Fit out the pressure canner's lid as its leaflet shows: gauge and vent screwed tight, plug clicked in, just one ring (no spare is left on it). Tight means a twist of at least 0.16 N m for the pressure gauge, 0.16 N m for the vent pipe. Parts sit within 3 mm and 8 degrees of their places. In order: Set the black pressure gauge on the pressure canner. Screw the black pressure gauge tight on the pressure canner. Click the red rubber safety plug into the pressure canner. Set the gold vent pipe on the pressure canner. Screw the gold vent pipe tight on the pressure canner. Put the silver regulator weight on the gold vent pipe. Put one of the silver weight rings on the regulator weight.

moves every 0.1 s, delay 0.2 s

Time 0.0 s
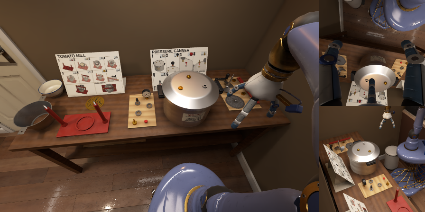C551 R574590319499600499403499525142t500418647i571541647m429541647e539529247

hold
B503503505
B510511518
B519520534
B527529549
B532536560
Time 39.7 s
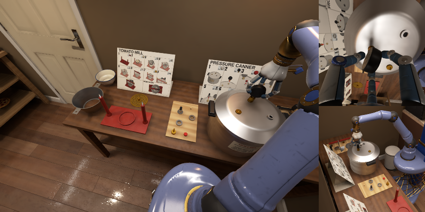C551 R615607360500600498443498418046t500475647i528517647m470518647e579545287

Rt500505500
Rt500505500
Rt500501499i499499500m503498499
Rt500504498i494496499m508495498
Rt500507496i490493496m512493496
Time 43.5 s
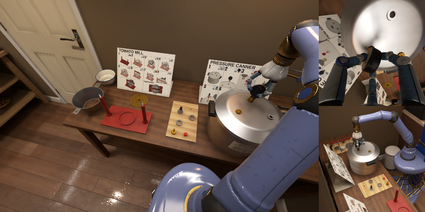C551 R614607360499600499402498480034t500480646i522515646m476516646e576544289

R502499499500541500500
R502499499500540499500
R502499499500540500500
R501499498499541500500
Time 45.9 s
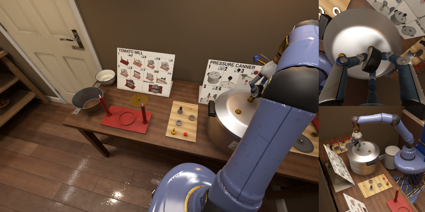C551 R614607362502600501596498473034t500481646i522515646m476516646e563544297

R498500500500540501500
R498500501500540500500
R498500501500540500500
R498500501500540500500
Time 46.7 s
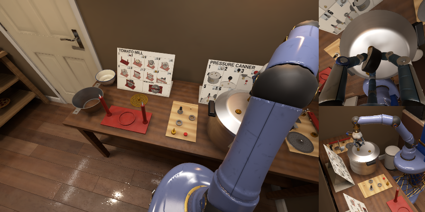C551 R615607361501600499509499400034t500481646i522515646m476516646e560545300

R500500501500539500500
R500500501500532500500
R500500501500523500500
R501500501500512500500
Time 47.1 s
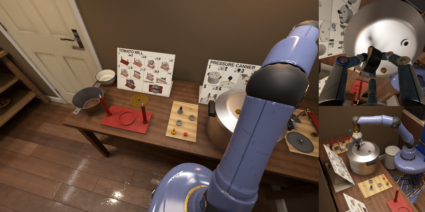C551 R615607361500600498454499411034t500481646i522515646m476516646e558546302

R501500501500504500500
hold
hold
R500500500
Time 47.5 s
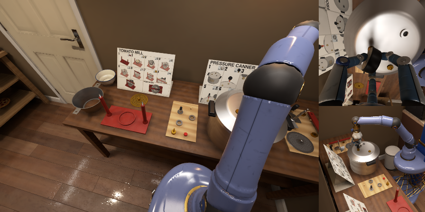C551 R615607360500600498441499419034t500481646i522515646m476516646e558546302

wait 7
Rt500507497i498495499m501496499
Rt500502499i500498500m500498500
Rt500499500i501500500m499500500
Rt500499500i502500500m498500500
Rt500498500i502501500m498501500
R500500500t500498500i503501500m497501500
Rt500492500i507502500m493502500
Rt500484500i513505500m487505500
Rt500481500i516507501m485507501
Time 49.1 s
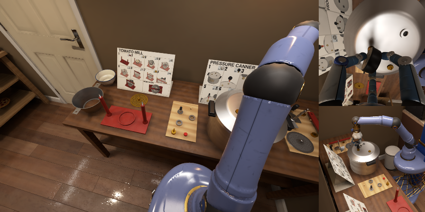C551 R615607360500600498441499419043t500475646i526517646m472518646e557546302

Rt500482500i514507501m486507501
Ri508504500m492504500
Ri502501500m498501500
Ri500499500m502499500
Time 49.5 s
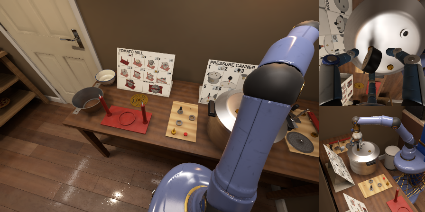C551 R615607360500600498441499419081t500454647i542525647m456526647e557546302

Rm502498500
hold
Rm501499500
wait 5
R501500500500490500500
R502500500500477500500
R502500500500463500500
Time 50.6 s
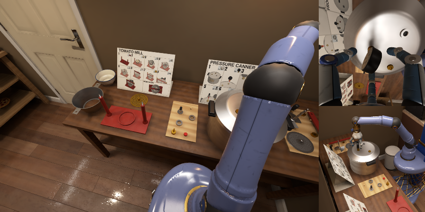C551 R615607360500600498442499418080t500452647i542524647m458524647e558546302

R500500500500453500500
R500500500500450500500
R500500500500449500500
R500499500500448500500
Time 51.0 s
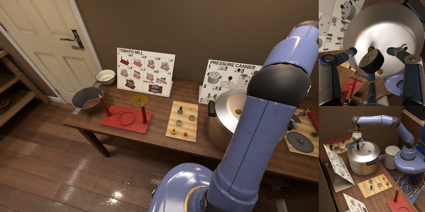C551 R615607361501600498498498400080t500452647i542524647m458524647e560545300

R500499499500448500500
R500499499500449500500
R500500500500448500500
R500500500500448501500
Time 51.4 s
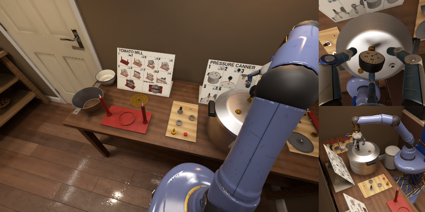C551 R615607362502600500569498428080t500452647i542524647m458524647e562544298

R500500500500449501500
R501500500500449500500
R501500500500449500500
R500499500500449500500
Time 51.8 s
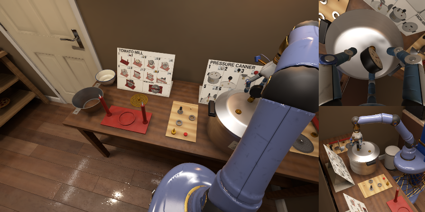C551 R613607362501600501600499498080t500452647i542524647m458524647e565544296

R500499500500448500500
R500500499500448500500
R500501500500449500500
R499501500500449500500
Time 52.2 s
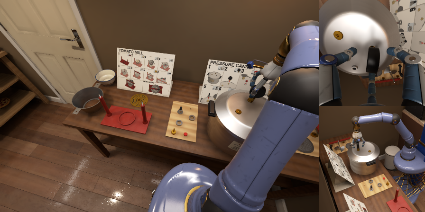C551 R613607361501600502572498569080t500452647i542524647m458524647e567544294

R499500500500449500500
R500499499500448500500
R500500500499449500500
R500500500499448500500
